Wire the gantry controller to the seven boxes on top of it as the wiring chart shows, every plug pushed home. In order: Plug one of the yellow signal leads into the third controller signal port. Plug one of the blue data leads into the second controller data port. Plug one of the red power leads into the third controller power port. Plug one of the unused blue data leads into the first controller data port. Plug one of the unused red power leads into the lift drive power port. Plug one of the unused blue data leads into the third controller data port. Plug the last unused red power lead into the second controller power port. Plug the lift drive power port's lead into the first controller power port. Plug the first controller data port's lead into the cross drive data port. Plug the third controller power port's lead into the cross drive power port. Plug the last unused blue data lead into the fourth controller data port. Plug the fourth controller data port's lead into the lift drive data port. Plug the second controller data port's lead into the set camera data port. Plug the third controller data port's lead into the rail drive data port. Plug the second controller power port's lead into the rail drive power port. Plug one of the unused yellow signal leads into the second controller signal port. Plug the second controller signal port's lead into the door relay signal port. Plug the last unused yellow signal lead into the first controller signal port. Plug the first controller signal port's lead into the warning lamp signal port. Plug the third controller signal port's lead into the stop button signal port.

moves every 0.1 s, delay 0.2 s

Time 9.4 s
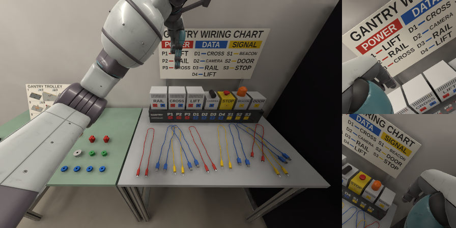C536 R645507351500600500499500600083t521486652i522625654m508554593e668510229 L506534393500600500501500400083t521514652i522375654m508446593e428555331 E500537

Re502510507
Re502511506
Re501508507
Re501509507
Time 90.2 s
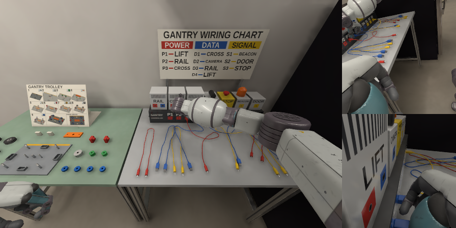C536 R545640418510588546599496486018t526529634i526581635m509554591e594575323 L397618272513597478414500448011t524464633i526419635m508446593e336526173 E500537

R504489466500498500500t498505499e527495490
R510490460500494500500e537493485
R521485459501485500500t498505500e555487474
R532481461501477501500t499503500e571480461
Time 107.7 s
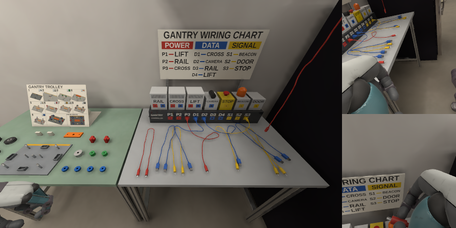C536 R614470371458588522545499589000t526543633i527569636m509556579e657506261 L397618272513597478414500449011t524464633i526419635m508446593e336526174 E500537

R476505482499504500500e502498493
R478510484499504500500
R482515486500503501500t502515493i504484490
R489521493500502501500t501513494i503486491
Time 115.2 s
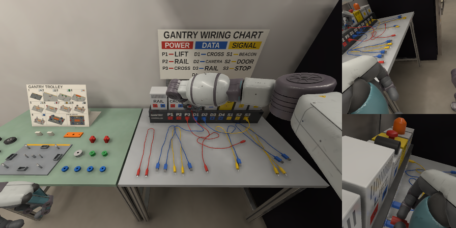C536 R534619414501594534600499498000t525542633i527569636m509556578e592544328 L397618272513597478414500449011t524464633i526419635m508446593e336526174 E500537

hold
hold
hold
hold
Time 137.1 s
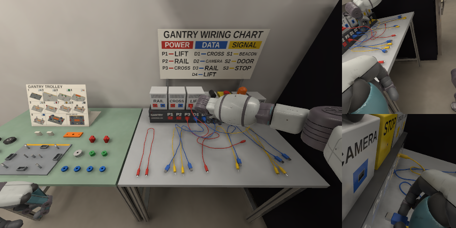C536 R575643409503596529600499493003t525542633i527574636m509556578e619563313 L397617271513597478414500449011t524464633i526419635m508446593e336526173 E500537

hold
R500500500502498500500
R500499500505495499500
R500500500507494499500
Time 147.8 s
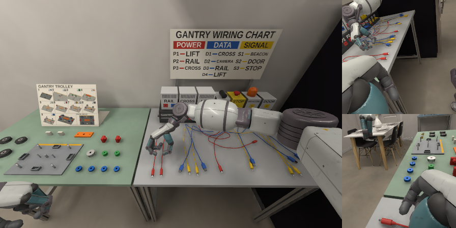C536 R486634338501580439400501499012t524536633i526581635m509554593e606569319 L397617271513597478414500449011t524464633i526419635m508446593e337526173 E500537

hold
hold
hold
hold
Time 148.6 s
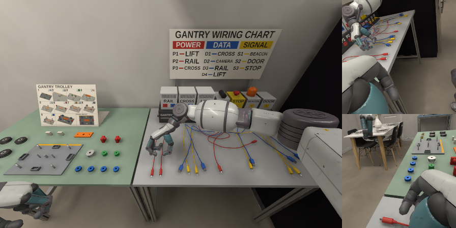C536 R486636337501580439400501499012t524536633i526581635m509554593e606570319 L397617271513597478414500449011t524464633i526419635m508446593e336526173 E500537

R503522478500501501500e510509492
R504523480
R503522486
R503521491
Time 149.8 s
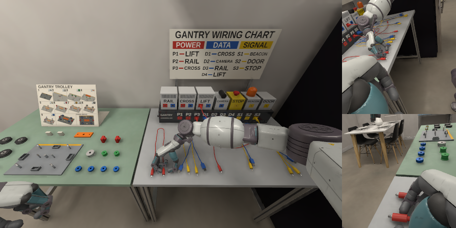C536 R492653326500580439400500500012t525536633i526581635m509554593e613579312 L397617272513597478414500449011t524464633i526419635m508446593e336526173 E500537

Rt498500501
hold
Rt498501501i500499501
Rt498504500i500495500
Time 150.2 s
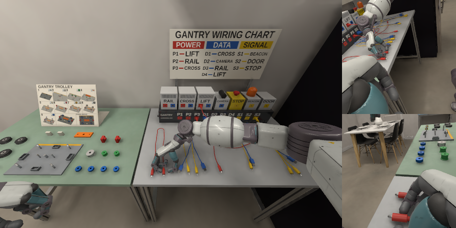C536 R492653326500580440400500500012t525536633i526581635m509554593e613578313 L397617272513597478414500449011t524464633i526419635m508446593e336526173 E500537

R500502500
R500502500500500500500t499504500i501495500
Ri501495500
hold
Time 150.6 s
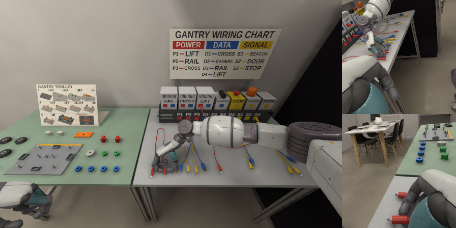C536 R492653326500580440400500500006t525539633i526576635m509554593e613577313 L397617271513597478414500449011t524464633i526419635m508446593e336526173 E500537

Rt498502500i500495500
Rt499503500i499500500
Rt499502499i500497499
Rt500509496i502490495m500500497
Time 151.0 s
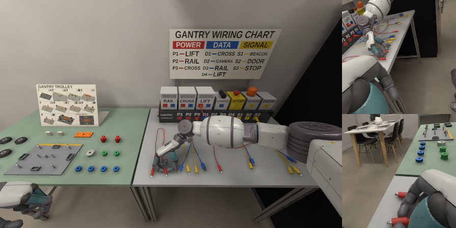C536 R492653326500580440400500500003t525540633i527572636m509554593e613577313 L397617272513597478414500449011t524464633i526419635m508446593e336526173 E500537

Rt501515492i503484491m500499496
Rt501518492i503483491
Rm500500496
Rm500500496
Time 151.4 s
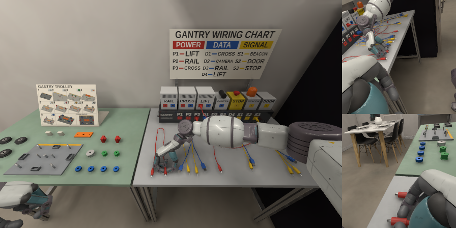C536 R492653326500580440400500500000t526542632i528569634m509554590e613577313 L397617271513597478414500449011t524464633i526419635m508446593e336526173 E500537

Ri500484490m500500496
Rt501518491m500500496
hold
Rm500500496
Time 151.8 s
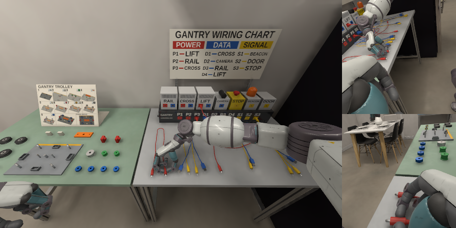C536 R492653326500580440400500500000t525543633i528570635m509554585e613577313 L397617272513597478414500449011t524464633i526419635m508446593e336526173 E500537

hold
Rt501517491m500500497
R500499500
R500497500m500501498
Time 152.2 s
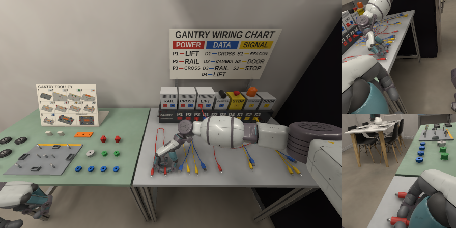C536 R492653326500580440400500500000t525543633i527569635m509554581e613577313 L397617271513597478414500449011t524464633i526419635m508446593e336526173 E500537

R500493499t501516492i503484491m500502498
R500488499t500512494i502488493
R500484501500502500500t500508496i502492496m500501498
R502484502500505500500t500507496i501493496
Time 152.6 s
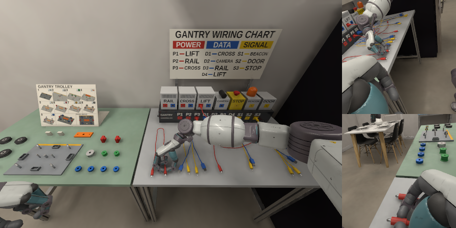C536 R492650326500580440400500500000t525543633i528569635m509556578e614576313 L397617271513597478414500449011t524464633i526419635m508446593e336526173 E500537

R505481504500511500500e519486492
R508474510500519500500m500500501e529479486
R510468514501525500500t500508496i501492496e535475481
R512471516501527500500t500510495i501490495e536474478
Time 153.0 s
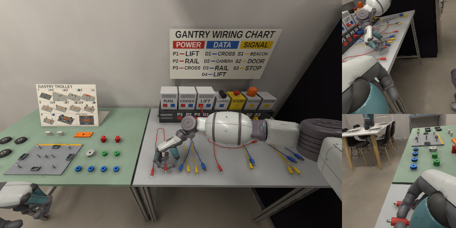C536 R493643327494580440401500511000t524542633i528569635m509556577e618573311 L397617271513597478414500449011t524464633i526419635m508446593e337526173 E500537

R513478517502528500500t501512494i502489494e533473478
R514483518502529500500t501514493i503487492e530470478
R514486516502528499500t501516492i503485491
R514489514502525499500t502517491i503484490
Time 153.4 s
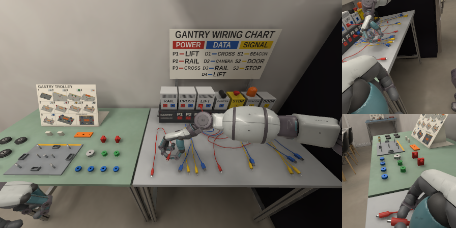C536 R498632336469581450416501554000t524542633i528569635m509556578e635558301 L397617271513597478414500449011t524464633i526419635m508446593e336526173 E500537

R512491513502523499500i501484490
R512492513502521499500t502518491i502482490e510472491
R511493513502520498500e511490489
R512495513501520498500e514512484
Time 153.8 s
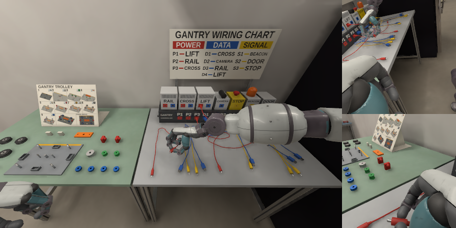C536 R502627343456583465439500579000t523543633i527569635m509556578e641545296 L397617272513597478414500449011t524464633i526419635m508446593e336526173 E500537

R513495515501523498500e515529481
R515494518501526497500e513532482
R515495519501528497500e507528488
R514494520502529497500e502521494
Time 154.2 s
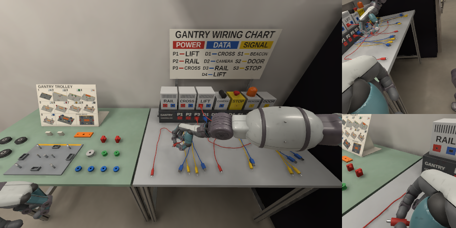C536 R508625349450584481467501594000t523542633i528569636m509556578e647553289 L397617271513597478414500449011t524464633i526419635m508446593e336526173 E500537

R514497519502529497500e496518501
R514499519501529497500e492515507
R513501518500529497500e487514513
R512501519500530497500e482512519
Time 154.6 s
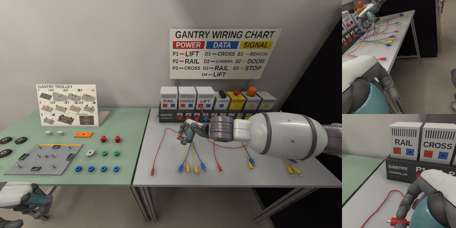C536 R513623358449586501503500600000t524543633i528569636m509556578e647559288 L397617271513597478414500449011t524464633i526419635m508446593e336526173 E500537

R511503518500530496500e478512523
R510504518499529496500e474511526
R510506518498529496500e471511527
R509508517498529496500e468511528
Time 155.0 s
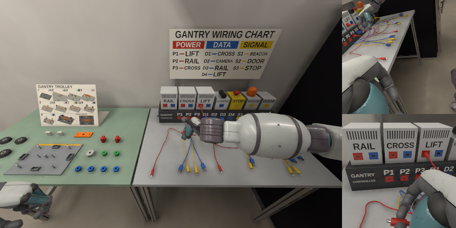C536 R519623367457587523548500588000t524543633i528569636m509556578e639565296 L397617271513597478414500449011t524464633i526419635m508446593e336526173 E500537

R509509516498529496500e466512527
R509510517498529497500e465513526
R509511518497529497500i503482488e464507526
R509512519497529497500e463506525
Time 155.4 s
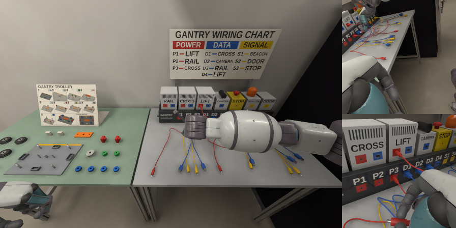C536 R524626375472589536579500561000t524543633i528569636m509556578e626570306 L397617271513597478414500449011t524464633i526419635m508446593e336526173 E500537

R509511520497529497500e462508523
R508513521497529498500
R507515524497529498500
R506518528497528498500e459515517
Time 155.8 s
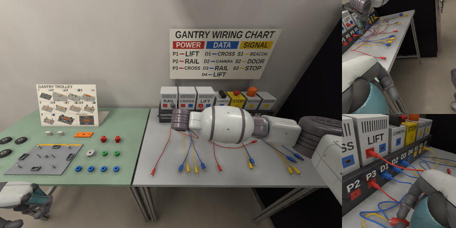C536 R528630383487590541596500529000t524543633i527569636m509556578e616572313 L397617271513597478414500449011t524464633i526419635m508446593e336526173 E500537

R503520529498522499500e462510515
R500519529499515499500e468508512
R500517526499510499500e474507509
R501513524499507500500
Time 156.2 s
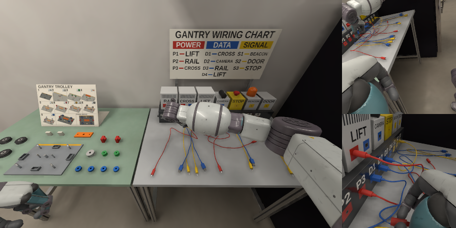C536 R531639396504592540600500492000t524543633i527569636m509556578e597579320 L397617271513597478414500449011t524464633i526419635m508446593e336526173 E500537

R501508521500504500500t501518491i504481487
R501505519
R500503514
R500501510
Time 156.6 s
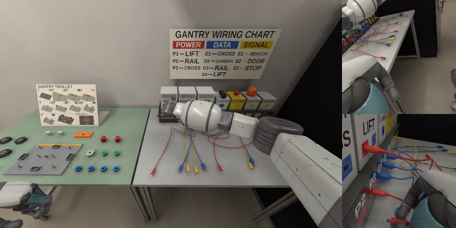C536 R531642405507592539599499484000t523543633i527569636m509556578e591580322 L397617271513597478414500449011t524464633i526419635m508446593e336526173 E500537

Rt501517492i503482488
Rt500513494i502486490m500500499
R500500500t499509496i501489493
Rt499508496i499491494
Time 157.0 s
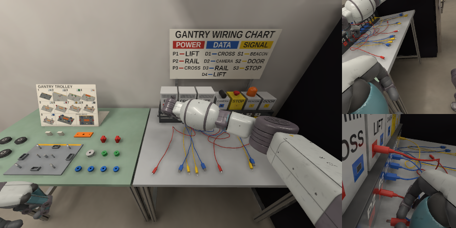C536 R532643408507592539599499485000t523542633i528569636m509556578e588580323 L397617271513597478414500449011t524464633i526419635m508446593e336526173 E500537

Ri495494496
Rt503508497i501491494m500500501
hold
hold
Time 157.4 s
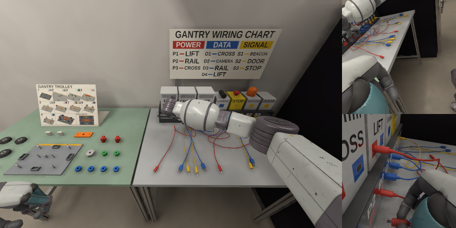C536 R532643408507592539599499485000t520543633i527569636m509556577e588580323 L397617271513597478414500449011t524464633i526419635m508446593e336526173 E500537

hold
R500500502503502500500
R500500505505504500500
R499500506506506500500
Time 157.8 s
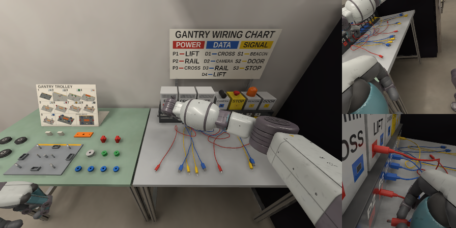C536 R532642409507591540599500484000t521543633i527569636m509556578e588580323 L397617271513597478414500449011t524464633i526419635m508446593e336526173 E500537

R499499506505505500500
R499500503503503500500e496498502
hold
hold
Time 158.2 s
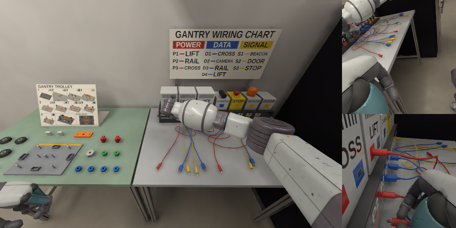C536 R531642411510588546597501477000t521543633i527569636m509556578e586581324 L397617271513597478414500449011t524464633i526419635m508446593e336526173 E500537

R501500500
hold
hold
R500499503502497500500
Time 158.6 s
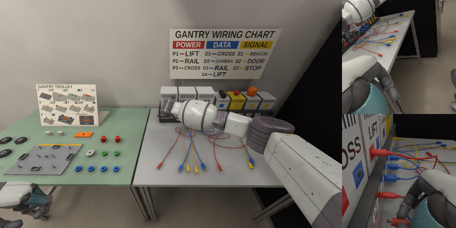C536 R531642411510588546597501477000t521543633i527569636m509556578e586581324 L397617271513597478414500449011t524464633i526419635m508446593e336526173 E500537

R501499505504494500500
R502498505504493500500
R501498504504493500500
R500498505503495500500
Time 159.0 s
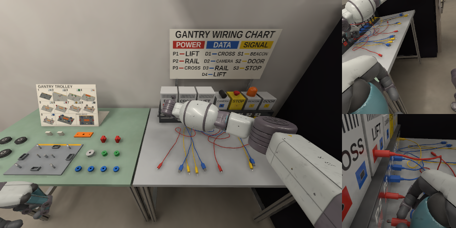C536 R532642413507586550599502484000t521543633i527569636m509556578e589580323 L397617271513597478414500449011t524464633i526419635m508446593e336526173 E500537

R499499506
R499499507
R499500506
R501501504
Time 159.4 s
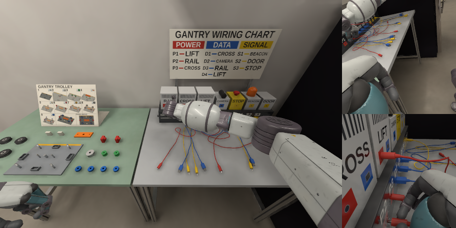C536 R531641415504585552599502488000t521543633i527569636m509556578e589580323 L397617271513597478414500449011t524464633i526419635m508446593e336526173 E500537

Rt503509497i503488492
R500500502t503511496i503486491
Rt503513495i502485490
Rt503515493i499484489
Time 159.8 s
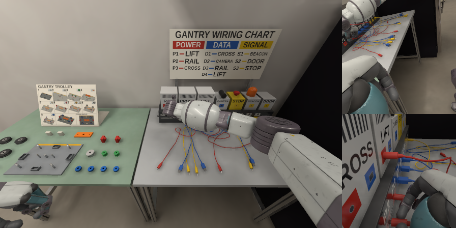C536 R532641416504585552599502488000t521543633i531569636m509556578e589580323 L397617271513597478414500449011t524464633i526419635m508446593e336526173 E500537

Rt504517492
Rt505517492i499483488
Ri499482488
Rt506517492
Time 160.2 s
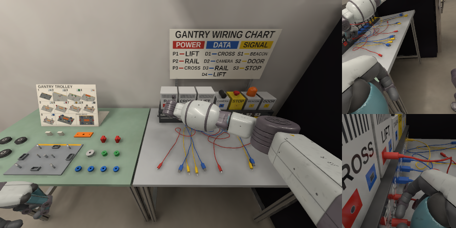C536 R532641417504585553599502488000t520543633i531569636m509556578e589580323 L397617271513597478414500449011t524464633i526419635m508446593e336526173 E500537

Rt506516493i503482488
Rt505515493i501485491
R500500503t505514493i502486491
R500500506t504515493
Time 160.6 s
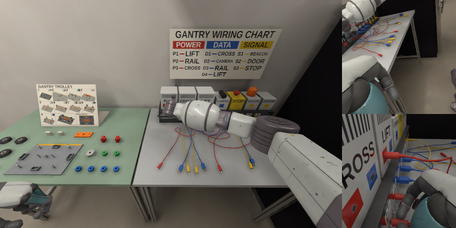C536 R531641417504585553599502488000t521543633i528570636m509556578e589580323 L397617271513597478414500449011t524464633i526419635m508446593e336526173 E500537

R498500507t505515492i494487491
R498501508t506517491i495485490
R498501509i496484489
R499502509i500482488
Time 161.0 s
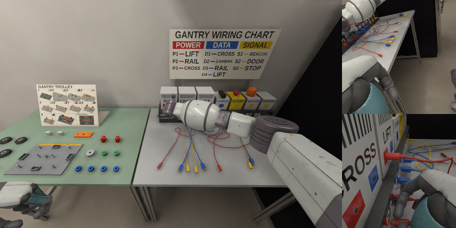C536 R531641418505585553599502488000t520544633i531570637m509556578e588580324 L397617272513597478414500449011t524464633i526419635m508446593e336526174 E500537

R499503509
R500502510
hold
hold
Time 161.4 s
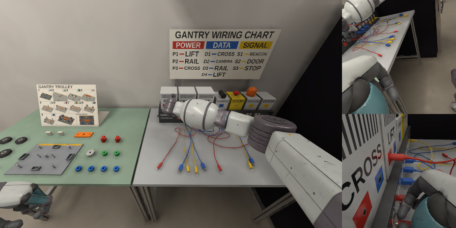C536 R531641420505585552599502488000t519544633i527571637m509556578e587580325 L397617272513597478414500449011t524464633i526419635m508446593e336526174 E500537

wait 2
R500503505
R500502502
R500502496
R499502489
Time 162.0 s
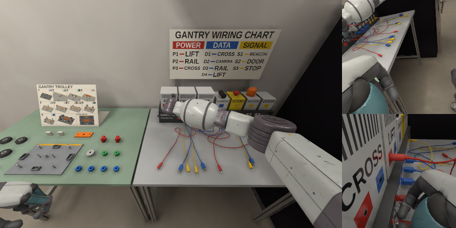C536 R531641420505585553599502488000t520544633i527571637m509556578e587580324 L397617272513597478414500449011t524464633i526419635m508446593e336526174 E500537

R499502484
R499501482e508500497
R499499486
R500499491
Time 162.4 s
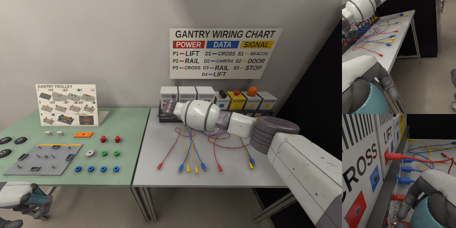C536 R531641416504585552599502488000t522543634i527570636m509556578e589580322 L397617271513597478414500449011t524464633i526419635m508446593e336526173 E500537

R500502495t503515492i503485491
Rt502511494i502489494m500500499
Rt502509495i501491495
hold
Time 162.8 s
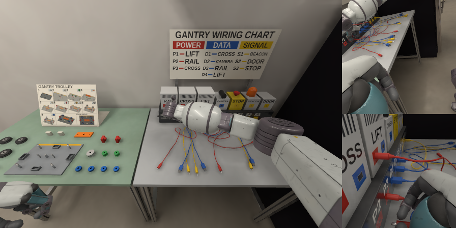C536 R531641412504585553599502488000t522543634i527570636m509556578e592581322 L397617271513597478414500449011t524464633i526419635m508446593e336526173 E500537

Ri502491495
hold
hold
hold
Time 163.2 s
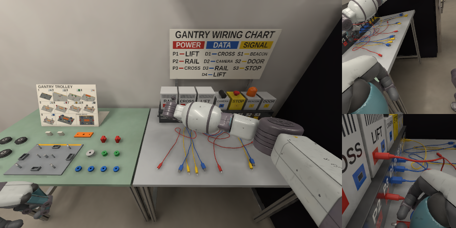C536 R531641412504585552599502488000t522543634i527570636m509556578e591581322 L397617272513597478414500449011t524464633i526419635m508446593e336526173 E500537

hold
hold
hold
R500498495
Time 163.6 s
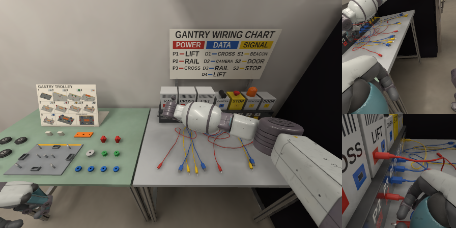C536 R531641412504585552599502488000t522543633i527570636m509556578e591581322 L397617272513597478414500449011t524464633i526419635m508446593e336526173 E500537

R501496490
R502494481500499500500
R503492473500496500500
R508492466500489499500t502510495i502490495m500500501e536493487
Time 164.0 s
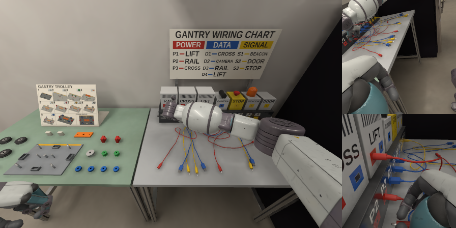C536 R532640409504585553599502488000t522543633i527570636m509556578e594581321 L397617271513597478414500449011t524464633i526419635m508446593e336526173 E500537

R513492463501481499500t502511494i502488494e551487480
R519492463502474500500t502513493i502487492e563484470
R522493464502469501500t504515493i502485491e570481461
R524493468502467501500t503512495i502488493e571478453
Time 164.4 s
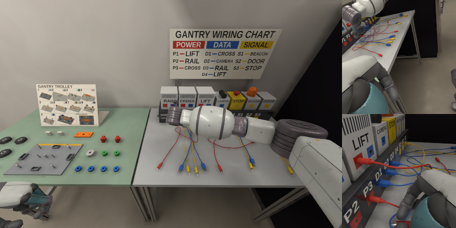C536 R535636395495584554600501508000t523549631i529564633m509556578e614577313 L397617271513597478414500449011t524464633i526419635m508446593e337526173 E500537

R499500501500501500500t504514494i503487492e497501502
Ri502486492
Rt504514493
Rt504515493
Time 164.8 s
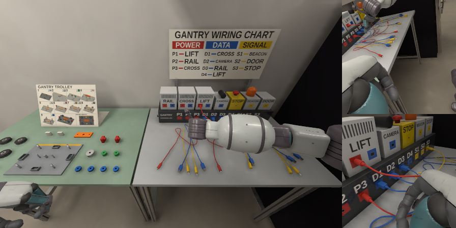C536 R540634388481582553595501532000t523550631i529563633m509556578e625573306 L397617272513597478414500449011t524464633i526419635m508446593e335526175 E500537

Rt504516492i503486491
hold
R503502499501498501500t503512494i502489493m500499502
R502505500503496501500t503507498i501495497m500499507
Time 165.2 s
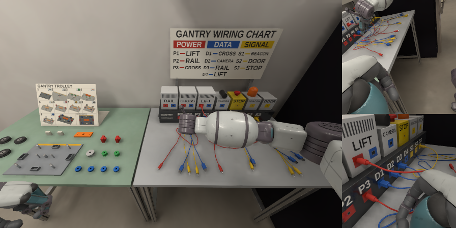C536 R538635390486583554597501524000t523550631i528563634m509556578e620575309 L397617271513597478414500449011t524464633i526419635m508446593e336526173 E500537

R505508497507492501500t502498501i499505500m500499512
R510510492510487503500t502500502i499504502m500501509
R514511490511485504500t501496502i499506501m500500507e535514464
R514510492511485505500t501498501i500502501m500500504e534519459
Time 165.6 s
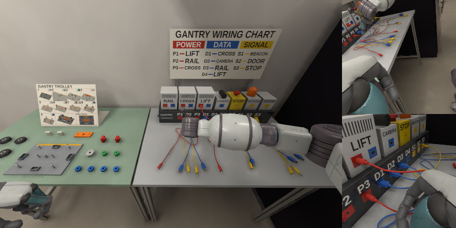C536 R539636389482581556595501530000t523550632i528564635m509555585e625575306 L397617271513597478414500449011t524464633i526419635m508446593e337526173 E500537

R510509495509488504500t500495500i499505500e527515466
R506506497507491504500t500493500i499507500
R502504498504495502500t500490500i499510500
R501501500502498501500t500491500i499509499
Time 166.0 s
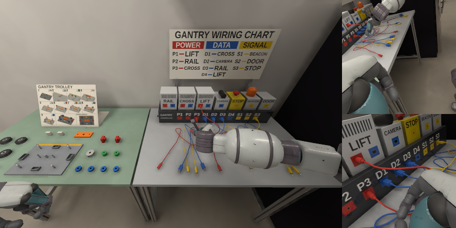C536 R543640387466571562588500548000t524547633i528570636m509555593e637581292 L397617272513597478414500449011t524464633i526419635m508446593e336526173 E500537

Ri499506500
hold
hold
R498501503
